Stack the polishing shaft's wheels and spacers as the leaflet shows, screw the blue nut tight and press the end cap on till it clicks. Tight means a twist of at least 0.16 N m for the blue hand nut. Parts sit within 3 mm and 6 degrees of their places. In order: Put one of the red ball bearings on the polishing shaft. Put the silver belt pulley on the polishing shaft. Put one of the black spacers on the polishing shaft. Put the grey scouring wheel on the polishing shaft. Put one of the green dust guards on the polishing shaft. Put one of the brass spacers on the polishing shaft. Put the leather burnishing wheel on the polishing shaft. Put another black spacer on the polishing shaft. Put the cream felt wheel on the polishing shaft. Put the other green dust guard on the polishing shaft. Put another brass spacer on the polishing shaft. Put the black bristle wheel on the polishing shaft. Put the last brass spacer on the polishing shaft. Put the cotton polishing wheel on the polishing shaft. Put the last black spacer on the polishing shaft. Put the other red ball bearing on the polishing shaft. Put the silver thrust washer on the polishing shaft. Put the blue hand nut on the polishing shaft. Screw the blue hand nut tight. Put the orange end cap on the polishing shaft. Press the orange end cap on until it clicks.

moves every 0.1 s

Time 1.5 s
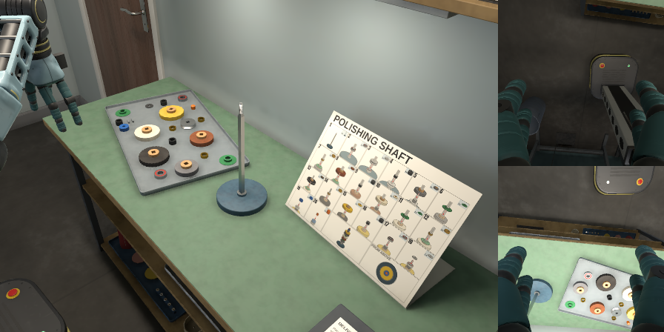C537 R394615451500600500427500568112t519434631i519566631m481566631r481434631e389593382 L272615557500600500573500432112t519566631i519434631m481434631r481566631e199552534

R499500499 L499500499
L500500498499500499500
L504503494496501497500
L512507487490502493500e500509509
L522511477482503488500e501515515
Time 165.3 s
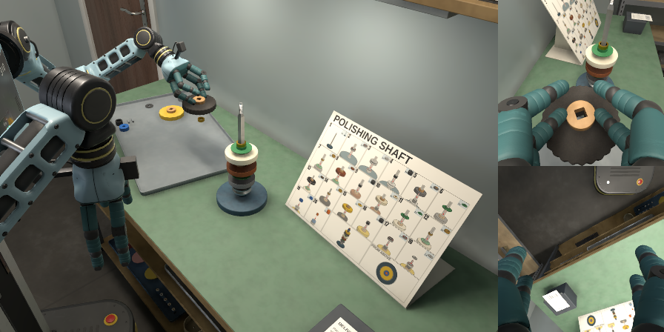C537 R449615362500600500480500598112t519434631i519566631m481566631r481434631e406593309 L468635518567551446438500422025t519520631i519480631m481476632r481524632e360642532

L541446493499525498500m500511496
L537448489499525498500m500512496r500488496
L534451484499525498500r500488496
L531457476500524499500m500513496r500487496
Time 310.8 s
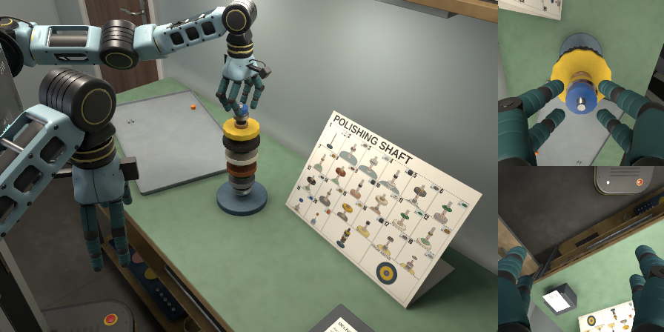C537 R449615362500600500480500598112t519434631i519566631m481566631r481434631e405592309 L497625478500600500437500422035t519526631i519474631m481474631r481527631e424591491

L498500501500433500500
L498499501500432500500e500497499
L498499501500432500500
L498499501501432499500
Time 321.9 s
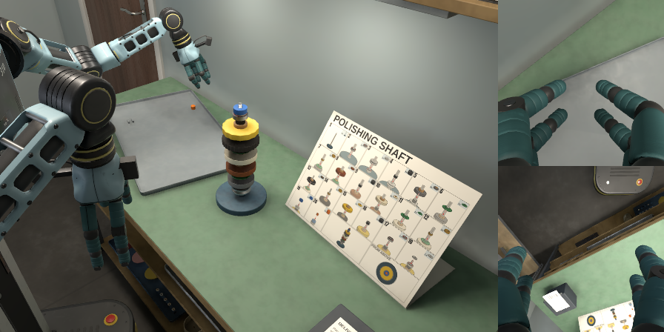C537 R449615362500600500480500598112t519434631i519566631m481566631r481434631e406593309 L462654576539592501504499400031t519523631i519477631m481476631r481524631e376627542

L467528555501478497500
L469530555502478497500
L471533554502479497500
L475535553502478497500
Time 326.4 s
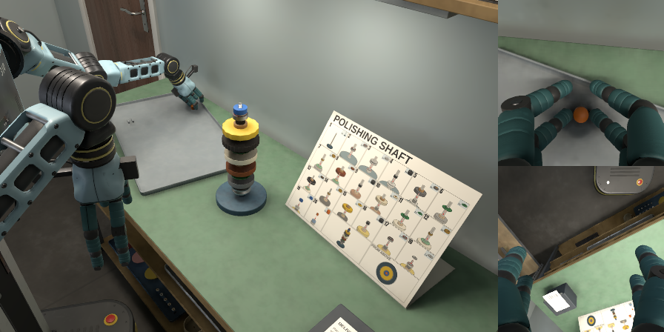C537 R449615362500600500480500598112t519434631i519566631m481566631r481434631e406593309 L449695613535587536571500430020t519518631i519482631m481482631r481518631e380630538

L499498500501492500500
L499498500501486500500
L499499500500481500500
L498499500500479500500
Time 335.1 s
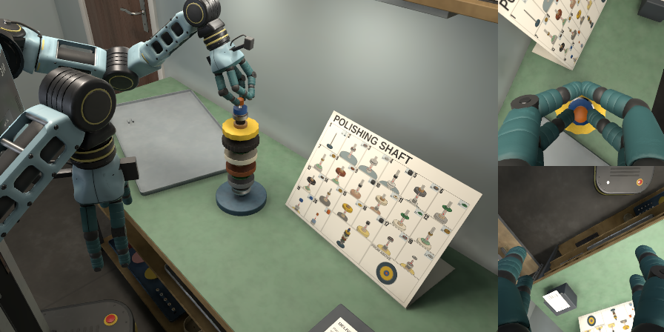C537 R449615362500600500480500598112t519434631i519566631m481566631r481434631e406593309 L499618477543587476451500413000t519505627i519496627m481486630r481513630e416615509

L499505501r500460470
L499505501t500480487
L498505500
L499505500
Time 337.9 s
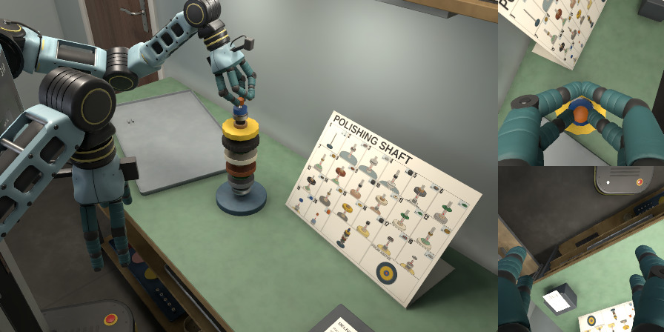C537 R449615362500600500480500598112t519434631i519566631m481566631r481434631e406593309 L499618476543587476451500413000t519505627i519496626m481487630r481513630e416615509

L498495500
L499495501
L499496501
hold
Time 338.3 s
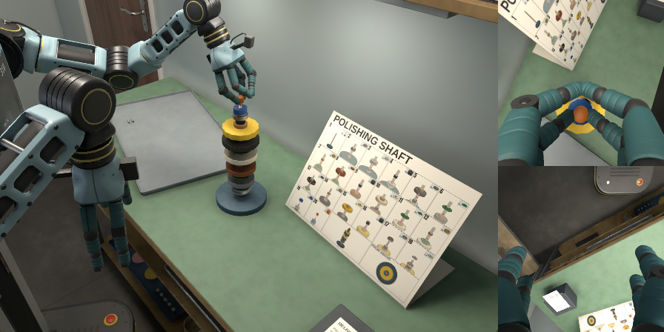C537 R449615362500600500480500598112t519434631i519566631m481566631r481434631e406593309 L499617476543587476451500413000t519505627i519496626m481487630r481513630e416614509

hold
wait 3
L498501501
L498503501
L498505501
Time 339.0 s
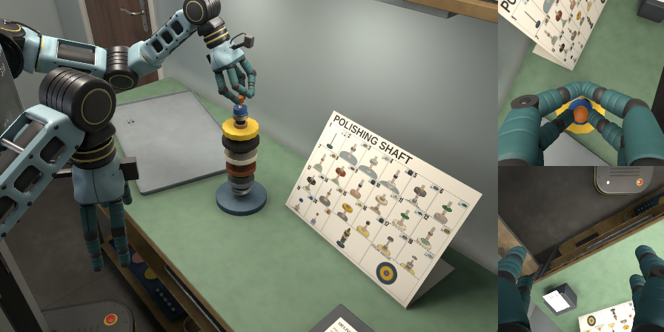C537 R449615362500600500480500598112t519434631i519566631m481566631r481434631e406593309 L499617476543587476451500413000t519505627i519496626m481487630r481513630e416614509

L499506501
L499506501
L499505501
hold
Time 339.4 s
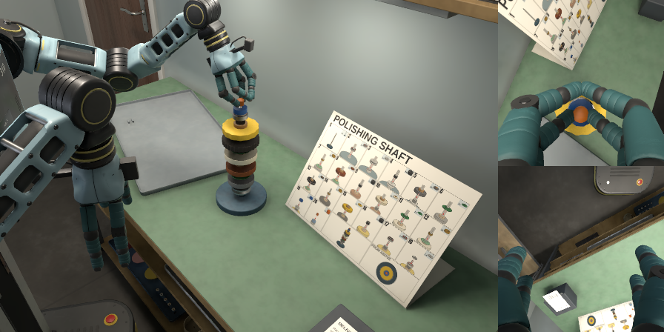C537 R449615362500600500480500598112t519434631i519566631m481566631r481434631e406593309 L499619476543587476451500413000t519505627i519496626m481487630r481513630e415615509

hold
hold
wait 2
L498500501i500529477
L498501501t500487492i500522485m500532480r500468480
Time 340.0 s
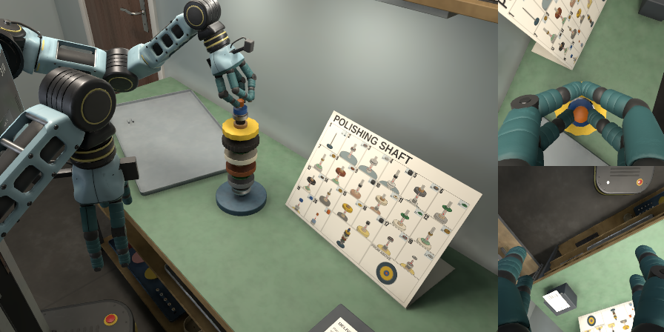C537 R449615362500600500480500598112t519434631i519566631m481566631r481434631e406593309 L499620477543587476451500413000t519505627i519496627m481487630r481513630e415616509

Lt500502500i500503498m500512494r500488494
L499498500t500514504i500486504m500495501r500506501
L499493500t500515504i500483505m500492501r500509501
L499489501m500491501r500509501
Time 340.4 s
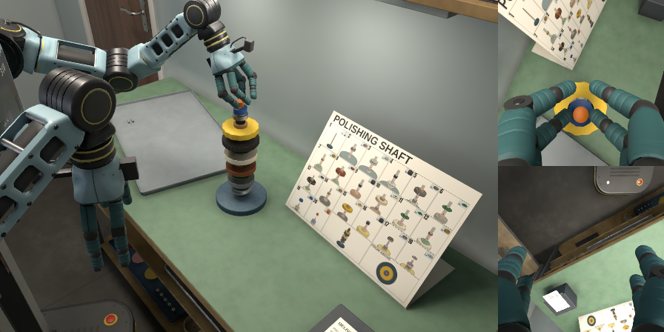C537 R449615362500600500480500598112t519434631i519566631m481566631r481434631e406593309 L499619476543587476451500413013t519516630i519487629m481483630r481517630e415615509

L499485501i500491502
L499485501m500498500r500502500
L499489501
Lm500501500r500499500
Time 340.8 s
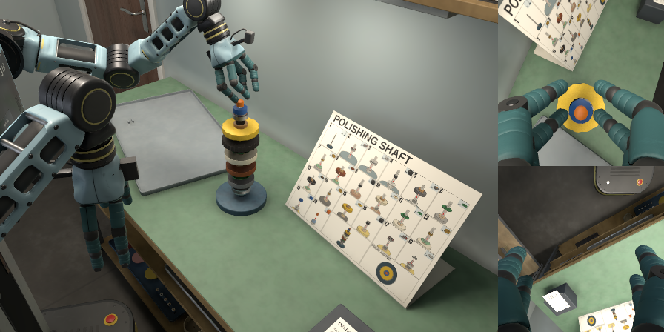C537 R449615362500600500480500598112t519434631i519566631m481566631r481434631e406593309 L499615476543587476451500413027t519521631i519479631m481478631r481522631e417613509

hold
hold
L499500502t500495500i500506500m500504500r500496500
L500500503r500496500
L500500504t500495500m500504500r500496500
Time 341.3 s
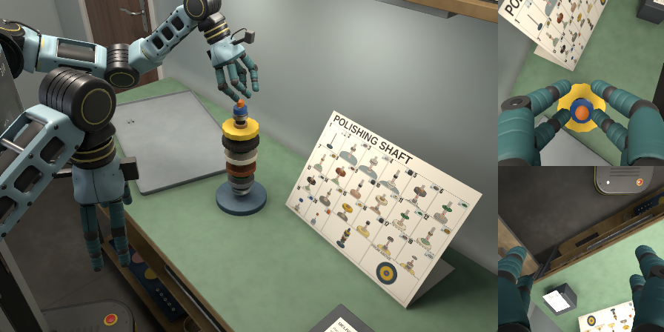C537 R449615362500600500480500598112t519434631i519566631m481566631r481434631e406593309 L500615477543587476451500413018t519517631i519483631m481481631r481519631e417612509

L500500504t500495500i500506500m500504500r500496500
L500500504t500495500i500506500m500504500r500496500
L500500504t500495500i500506500m500504500r500496500
L500501503t500495500i500506500m500504500r500496500
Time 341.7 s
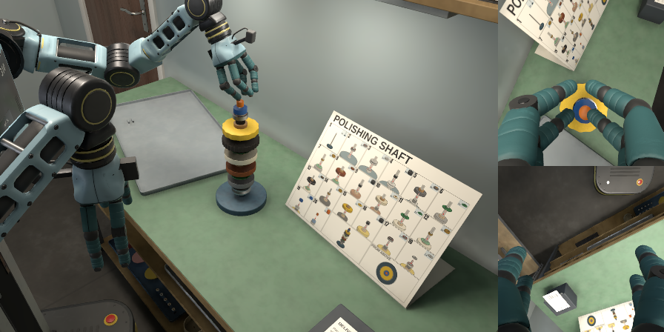C537 R449615362500600500480500598112t519434631i519566631m481566631r481434631e406593309 L500615478543587476451500413006t519511631i519489631m481485631r481514631e417612509

L499502502t500495500i500506500m500504500r500496500
L499503501t500494500i500506500m500504500r500496500
L499504501t500495500m500504501r500496501
L499505501m500504500r500501500
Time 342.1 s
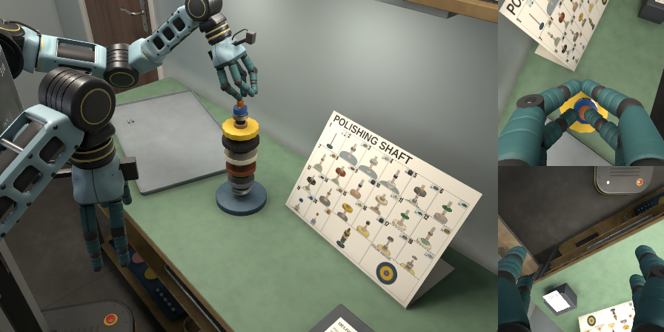C537 R449615362500600500480500598112t519434631i519566631m481566631r481434631e406593309 L500615478544587476451500413000t519506632i519493632m481490631r481511631e417612509

L499507502m500505500r500501500
L500509502m500505500
L500508502t500492497i500512495m500508497r500490497
L500507502t500492496
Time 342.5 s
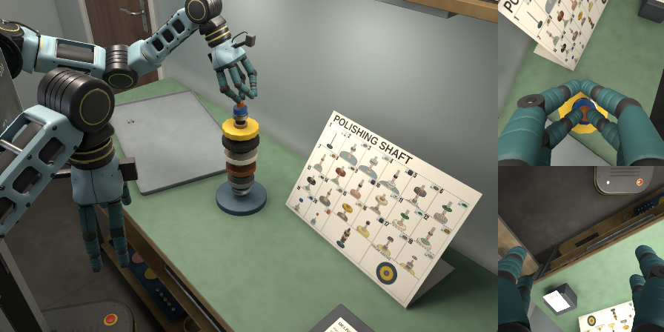C537 R449615362500600500480500598112t519434631i519566631m481566631r481434631e406593309 L500617478543587475451500413000t519505632i519493632m481496630r481513631e416613509

Li500512494m500505496r500488496
L500504503i500511495m500504498
hold
Lm500504498r500490497
Lt500494497i500510495
L500501503t500499498i500504497m500499499r500494498
L499497501t500509500i500493499m500490501r500503500
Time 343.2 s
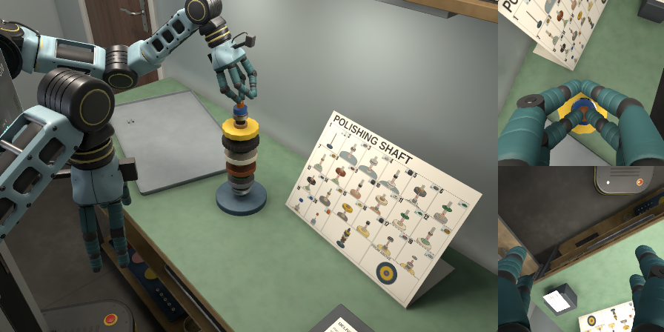C537 R449615362500600500480500598112t519434631i519566631m481566631r481434631e406593309 L500617477543587475451500413000t519506631i519493631m481495629r481512631e416614509

L498494500t500515500i500486499m500484501r500508500
L498491499500500499500t500514500i500486500m500485502r500509500
L496490498r500509500
L496489497i500495500r500504500
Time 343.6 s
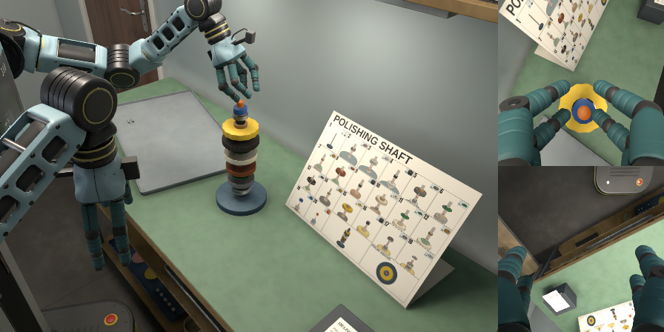C537 R450615362500600500480500598112t519434631i519566631m481566631r481434631e406593309 L500614477544587475451500413025t519521631i519480631m481480631r481521631e417613509

Lm500498500
L498496499
hold
hold
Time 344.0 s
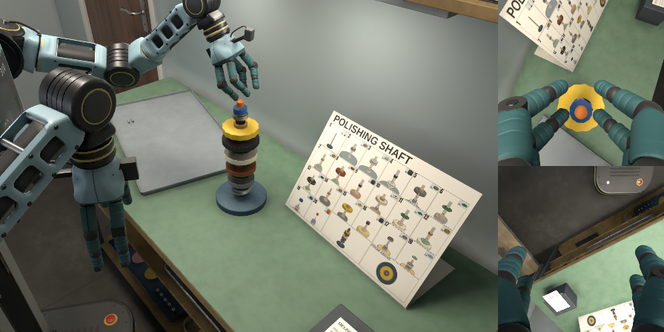C537 R450615362500600500480500598112t519434631i519566631m481566631r481434631e406593309 L499613477544586475451500413027t519521631i519479631m481479631r481522631e417612508

hold
L498503501
L498507501e498502504
L498511501
L498512501
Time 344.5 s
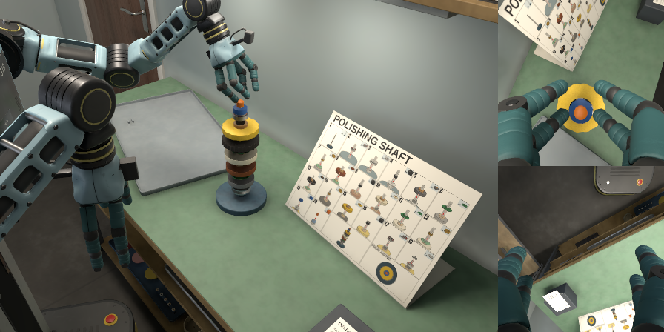C537 R449615362500600500480500598112t519434631i519566631m481566631r481434631e406593309 L499615476544587476451500413027t519521631i519479631m481479631r481522631e416613509

L498512501
L498510501
L498507501
hold
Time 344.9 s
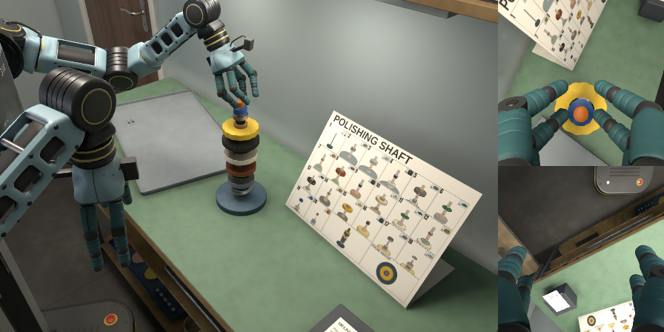C537 R449615362500600500480500598112t519434631i519566631m481566631r481434631e406593309 L499619477544586475451500413027t519521631i519479631m481479631r481522631e415615510

hold
hold
Lt500496500i500505500m500505500r500495500
L499500501
Lt500496500i500505500m500505500
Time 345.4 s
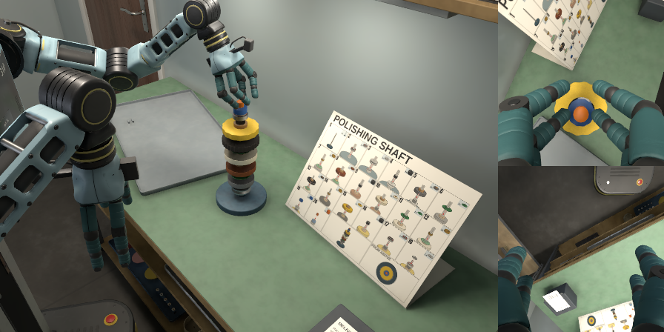C537 R449615362500600500480500598112t519434631i519566631m481566631r481434631e406593309 L499619477544586475451500413021t519519631i519482631m481481631r481519631e415615510

Lt500496500i500505500m500505500r500495500
Lt500496500i500505500m500505500r500495500
Lt500496500i500505500m500505500
Lt500496500i500504500m500500499r500501500
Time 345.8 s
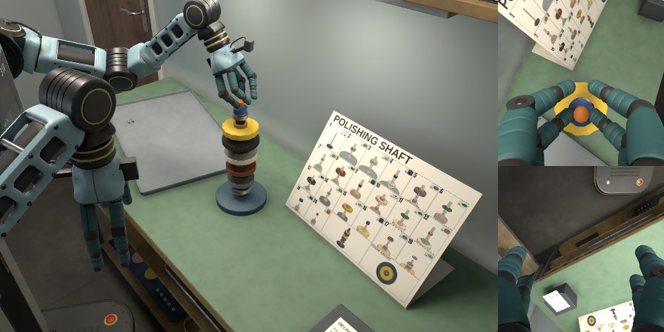C537 R449615362500600500480500598112t519434631i519566631m481566631r481434631e406593309 L499619477544586475451500413011t519514631i519487631m481485632r481516631e415615510

L498499501t500498500i500504499m500506498r500495499
L498497500t500490495i500517491m500520490r500480491
L498496500t500481489i500529481m500534480r500466480
Lt500478486i500532476m500539473r500461473
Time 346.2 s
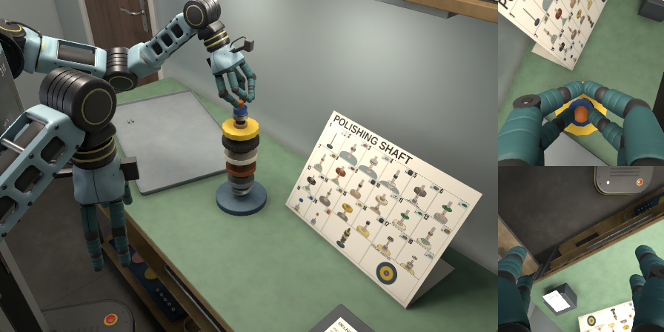C537 R450615362500600500480500598112t519434631i519566631m481566631r481434631e406593309 L499619477544587475451500413000t519508629i519496628m481486631r481515631e415615510

L498496501i500527480m500539473
Lt500480488i500529477m500541470r500459471
Lt500480487i500530476m500541469r500459469
hold
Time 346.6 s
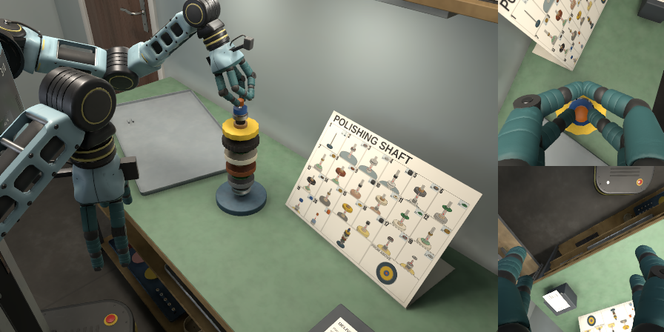C537 R449615362500600500480500598112t519434631i519566631m481566631r481434631e405592309 L499618477544586475451500413000t519507628i519497627m481487631r481514631e415615510

hold
hold
hold
hold
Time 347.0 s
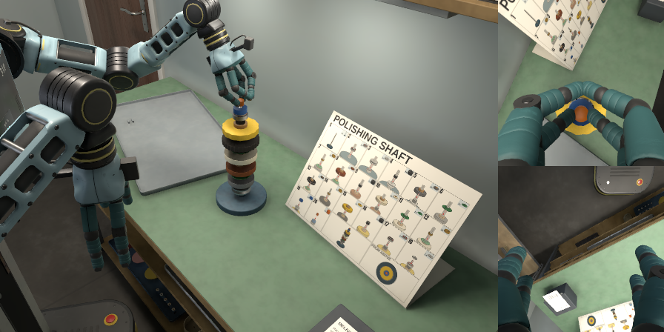C537 R449615362500600500480500598112t519434631i519566631m481566631r481434631e406593309 L499618477544586475451500413000t519507627i519497627m481487631r481514631e415615510

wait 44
L499499501
L499497501
hold
L498496501
hold
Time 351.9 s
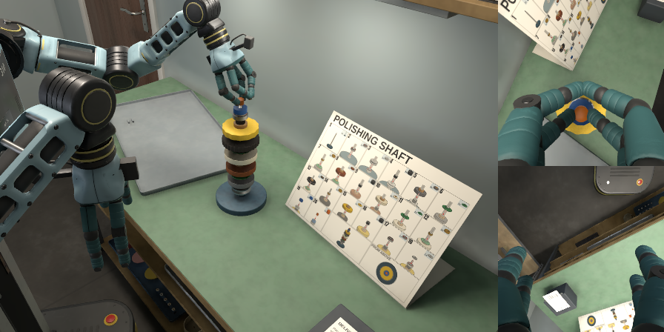C537 R449615362500600500480500598112t519434631i519566631m481566631r481434631e406593309 L499618477544586475451500413000t519507627i519497627m481487631r481514631e416614510

hold
L499501500
L499503500
L499504500
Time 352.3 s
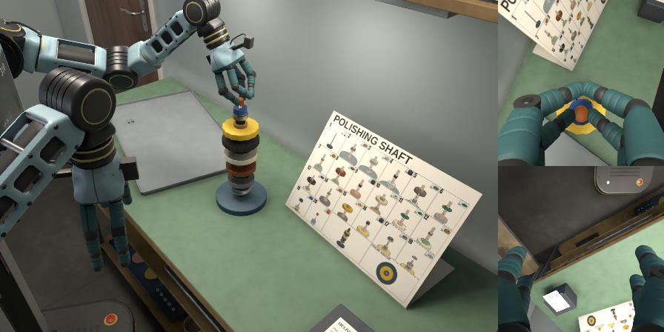C537 R449615362500600500480500598112t519434631i519566631m481566631r481434631e406593309 L499618477544586475451500413000t519507627i519497627m481487631r481514631e416614510

L498505501
L498505501
L498505501
L499505501
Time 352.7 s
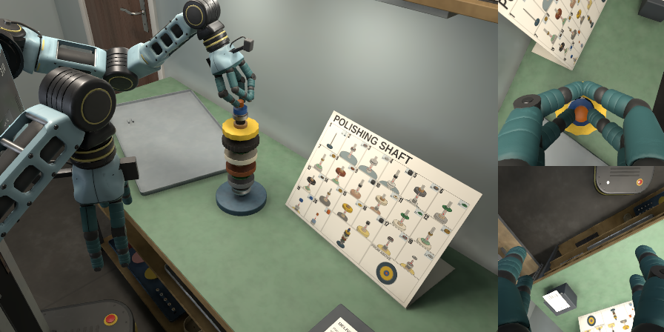C537 R449615362500600500480500598112t519434631i519566631m481566631r481434631e406593309 L499619477544586475451500413000t519507627i519497627m481487631r481514631e415615510

L499506501
L499508501
L499508500t500479487m500542468
L499509500i500530475r500459469
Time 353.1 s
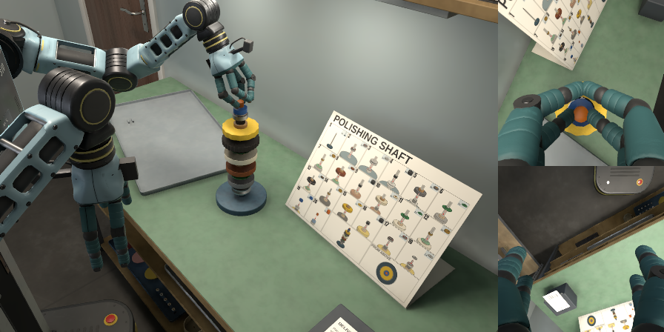C537 R449615362500600500480500598112t519434631i519566631m481566631r481434631e406593309 L499620477544586476451500413000t519507628i519497627m481487631r481513630e415616510

L499509500
L499508500t500479486
L500509500
hold
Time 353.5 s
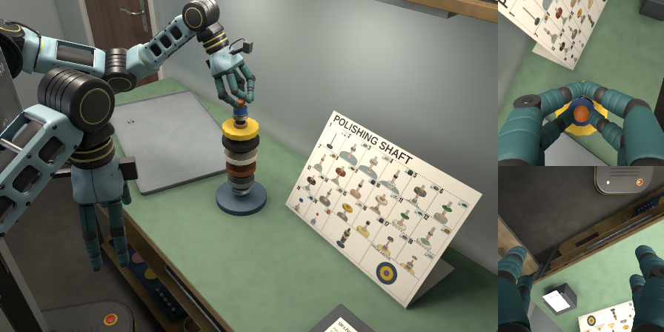C537 R449615362500600500480500598112t519434631i519566631m481566631r481434631e406593309 L499620477544586476451501413000t519507627i519497627m481487630r481513630e415616510

hold
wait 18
L500506500t500480487i500530476m500541469r500460470
L500504500t500488493i500519487m500531481r500470482
L500502500t500504501i500498500m500508496r500491496
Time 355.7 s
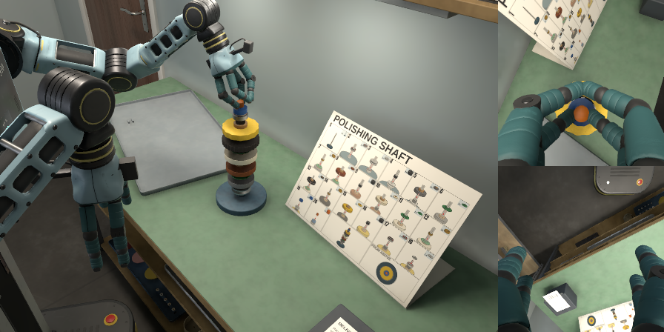C537 R449615362500600500480500598112t519434631i519566631m481566631r481434631e406593309 L499620477544587476451501413000t519507628i519497627m481487630r481514630e415616510

L499501500t500514503i500483504m500492500r500507500
L499500500t500514503i500482504m500491501r500509501
L499499500m500491501r500509501
L499498501t500504501m500493501r500506501
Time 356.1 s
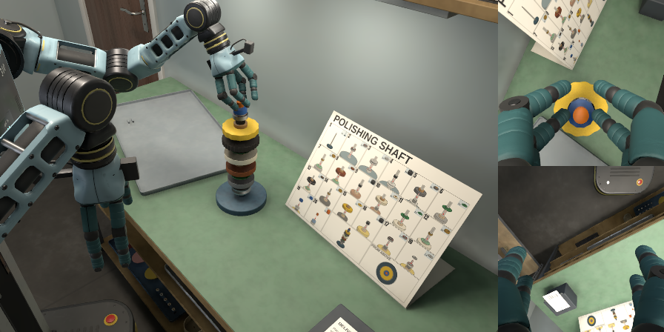C537 R450615362500600500480500598112t519434631i519566631m481566631r481434631e406593309 L499620477544587476451500413024t519521631i519481631m481479631r481522631e415616510

L498497501m500498500r500501500
L498494501
L499492501m500501500r500499500
L499489500
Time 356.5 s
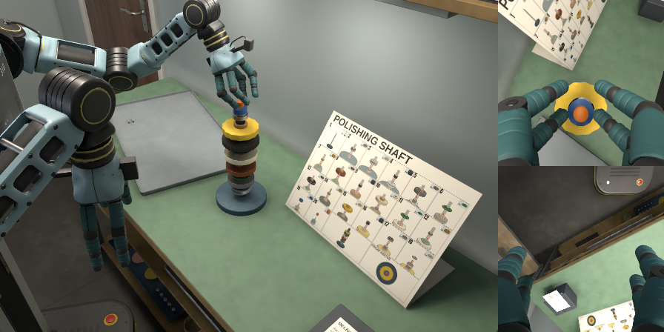C537 R449615362500600500480500598112t519434631i519566631m481566631r481434631e406593309 L499618477544586475451500413026t519522631i519479631m481478631r481522631e415615510

L499488500
L499489500
L499490501
L499493501
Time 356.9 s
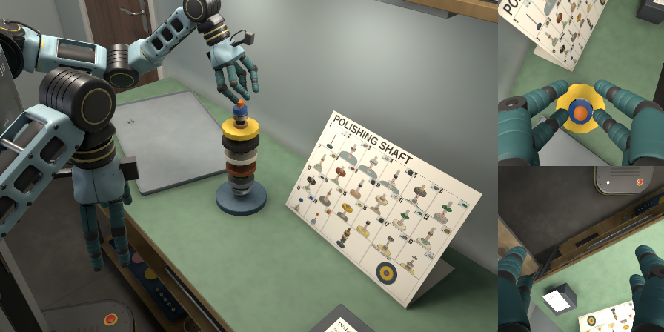C537 R449615362500600500480500598112t519434631i519566631m481566631r481434631e406593309 L499615476544587475451500413026t519522631i519479631m481478631r481522631e416613509

hold
hold
hold
L499499502t500495500i500504500m500505500r500495500
L499500503
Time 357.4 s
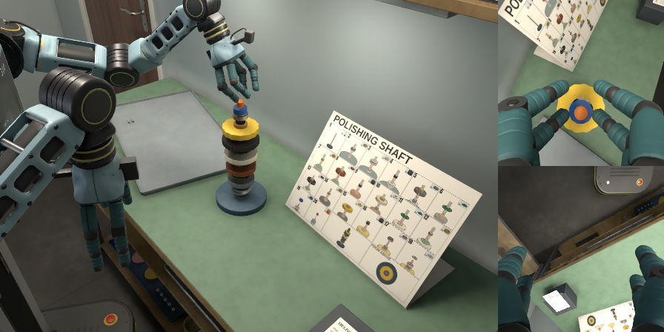C537 R449615362500600500480500598112t519434631i519566631m481566631r481434631e406593309 L500614476544586475451500413023t519519631i519481631m481480631r481520631e417612509

L500500504t500495500i500504500m500505500
L500500504t500495500i500504500m500505500r500495500
L500500504t500495500i500504500m500505500r500495500
L500500504t500495500i500504500m500505500
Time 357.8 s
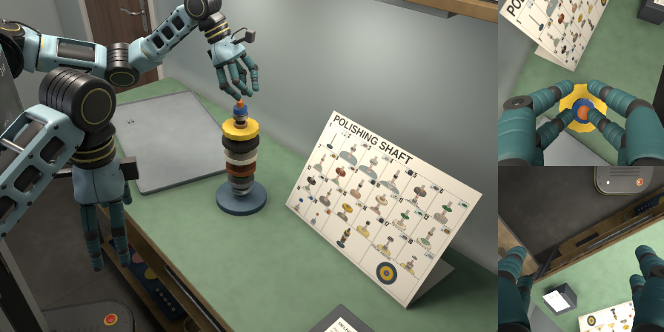C537 R449615362500600500480500598112t519434631i519566631m481566631r481434631e406593309 L500615478544586475451500413012t519513631i519485631m481486631r481514631e417612509

L500501503t500495500i500504500m500505500r500495500
L500502503t500495500i500504500m500505500r500495500
L499504502t500495500i500504500m500505500r500495500
L499505501t500495500i500504500m500505500r500495500
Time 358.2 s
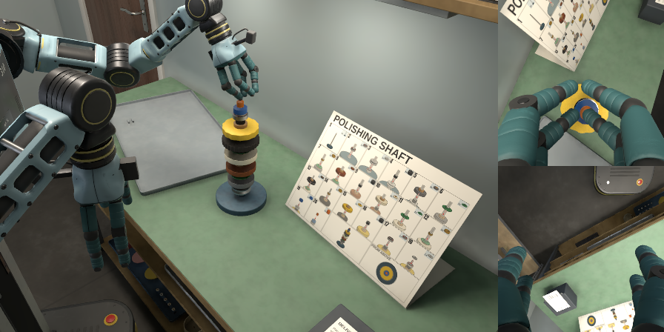C537 R449615362500600500480500598112t519434631i519566631m481566631r481434631e406593309 L500615478544586475451500413001t519507631i519490631m481491631r481509631e416612510

L498506501i500504500m500505500r500495500
L498507501i500504500
L499509502i500505500
L500511503t500496498i500505498m500506497r500496498
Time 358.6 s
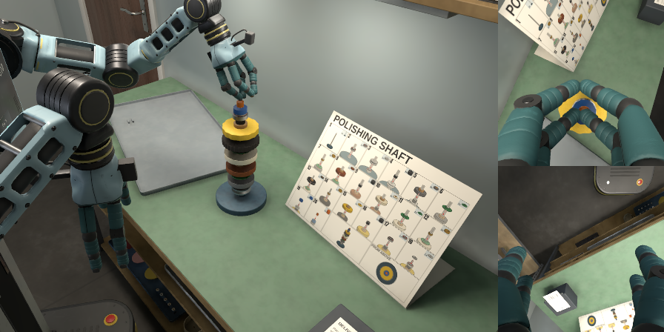C537 R449615362500600500480500598112t519434631i519566631m481566631r481434631e406593309 L500616477544586475451500413000t519506632i519492632m481493632r481505630e416613510

L500512503t500486492i500519489m500521488r500482490
L500513504t500476485i500533476m500535475r500469478
L500513504t500471479i500540466m500542464r500462468
Li500539466m500541464
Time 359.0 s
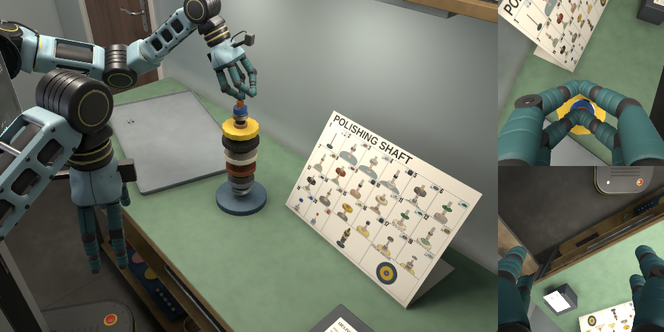C537 R449615361500600500480500598112t519434631i519566631m481566631r481434631e406593309 L500616477544586475451500413000t519503630i519494630m481494631r481503628e416613510

Lt500474482i500537470m500539468r500466473
Lt500478486i500533476m500535474r500470479
Lt499481489i500528481m500530479r500475485
L501511505t499483491i500525484m500528483r500478488
L501508505t500491494i500517489m500519488r500486493
L501505505t500506500i500499498m500500497r500504501
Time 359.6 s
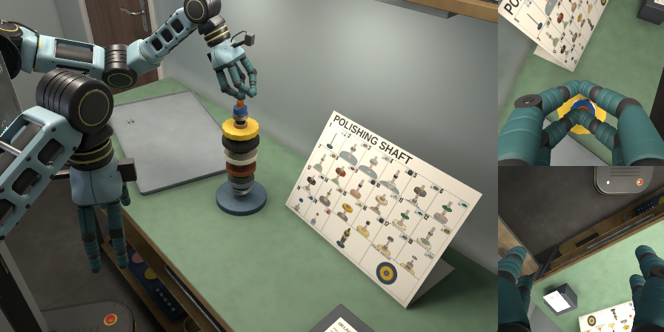C537 R449615361500600500480500598112t519434631i519566631m481566631r481434631e406593309 L500616477544586475451500413000t519503630i519493630m481494631r481503628e416613510

L501502505t500517501i500487501m500486500r500517504
L500499504t500517501i500485501m500485500r500519503
L498497502t500512501r500520504
L496495498r500519503
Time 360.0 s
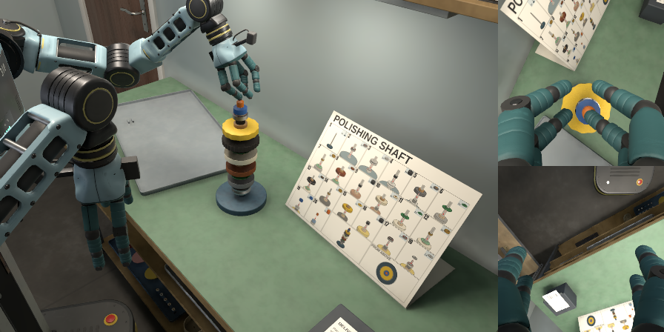C537 R450615363500600500480500598112t519434631i519566631m481566631r481434631e406593309 L501616479544587475451500413023t519520631i519481631m481481631r481514629e416612510

L496495495r500517503
L496496495r500503501
L497499497r500496500
L497502498
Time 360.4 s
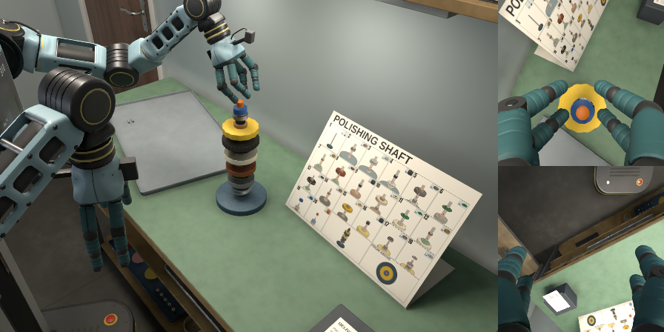C537 R449615362500600500480500598112t519434631i519566631m481566631r481434631e406593309 L500615477544586476451500413027t519521631i519478631m481478631r481526632e417612509

L497506500
L498509500r500498500
L498510501
L498510500r500499500
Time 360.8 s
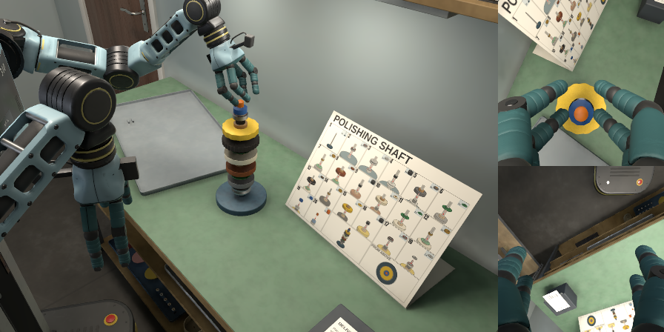C537 R449615362500600500480500598112t519434631i519566631m481566631r481434631e406593309 L499617476544586475451500413027t519521631i519478631m481478631r481522631e416614509

L498507501
hold
hold
hold
Lt500495500i500505500m500505500r500494500
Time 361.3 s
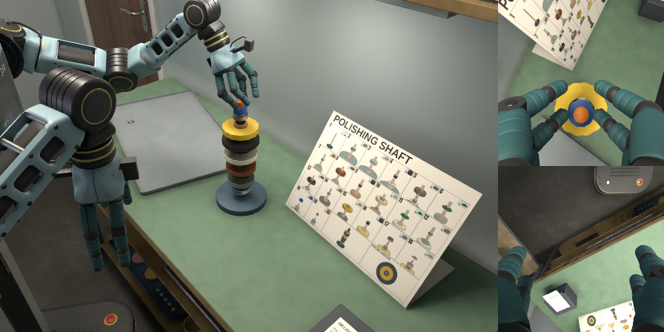C537 R449615362500600500480500598112t519434631i519566631m481566631r481434631e406593309 L499619477544586475451500413027t519521631i519478631m481478631r481522631e415615509

L499500501i500510500m500510500
Lt500495500i500504500m500504500r500494500
Lt500495500i500505500m500505500r500494500
Lt500499499i500501499m500502499r500497499
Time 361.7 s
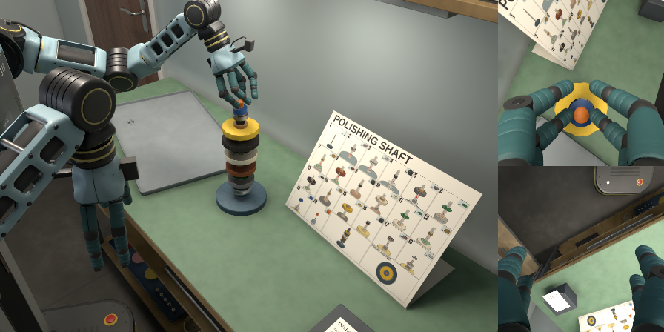C537 R449615362500600500480500598112t519434631i519566631m481566631r481434631e406593309 L499619477544586475451500413015t519515631i519485631m481484631r481516632e415615509

Lt500496498i500508497m500508497r500492496
Lt500493496i500513494m500515494r500485493
L498499501t500490496i500517493m500519492r500480491
L498497501r500481492
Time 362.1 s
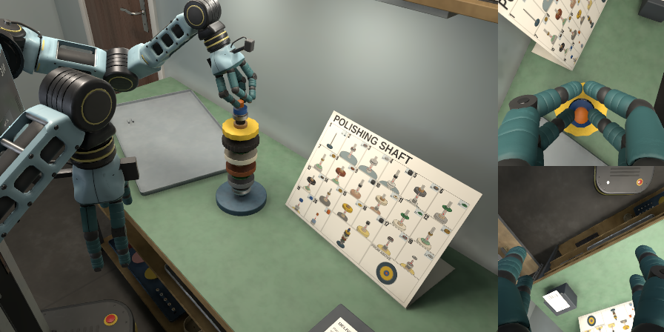C537 R450615362500600500480500598112t519434631i519566631m481566631r481434631e406593309 L500619477544586475451500413000t519509628i519496627m481486630r481515631e415615509

L498496501i500507497m500518492
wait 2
L498498500m500517492r500482492
L498499500t500505501i500496501m500507497r500492496
Lt500522504i500476505m500487501r500512501
